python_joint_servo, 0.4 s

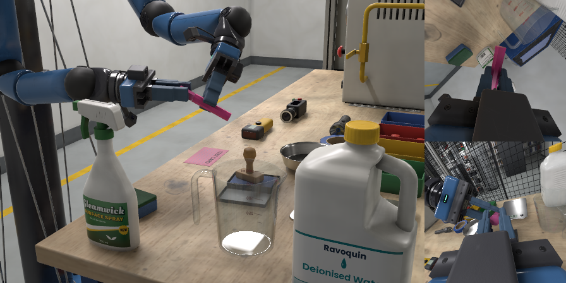R joints 13 -8 109 68 -32 -55, 590 -220 240, 96 28 -4, 27 -95 -18, 18. L joints -24 42 57 44 -74 60, 634 -195 216, 8 -76 -64, 60 -48 64, 16. Torso joints 830. Camera 1124 -1120 490, -44 84 -33, 89 46 -2
right.servo_j([0.223, -0.146, 1.897, 1.181, -0.556, -0.962])
right.gripper.move(0.018)
left.servo_j([-0.421, 0.725, 1.000, 0.763, -1.287, 1.049])
left.gripper.move(0.016)
torso.move(0.830)

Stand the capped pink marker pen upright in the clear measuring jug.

right.servo_j([0.227, -0.149, 1.902, 1.186, -0.562, -0.965])
right.gripper.move(0.000)
left.servo_j([-0.419, 0.727, 0.995, 0.763, -1.281, 1.039])
left.gripper.move(0.039)
